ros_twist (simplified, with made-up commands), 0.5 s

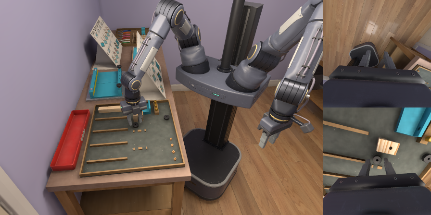R 535 -169 44, 0 0 -100, -90 44 0, 39. L 378 371 141, 0 0 -100, 91 -42 0, 39. Base. Camera 1025 400 713, -61 -50 -62, -64 77 0

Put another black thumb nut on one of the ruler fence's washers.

right_twist: {linear: {x: -0.001, y: -0.001, z: -0.035}, angular: {x: 0.00, y: 0.00, z: 0.00}}
right_gripper: {position: 0.039}
left_twist: {linear: {x: 0.000, y: 0.000, z: 0.000}, angular: {x: 0.00, y: 0.00, z: 0.00}}
left_gripper: {position: 0.039}
cmd_vel: {linear: {x: 0.000, y: 0.000}, angular: {z: 0.000}}
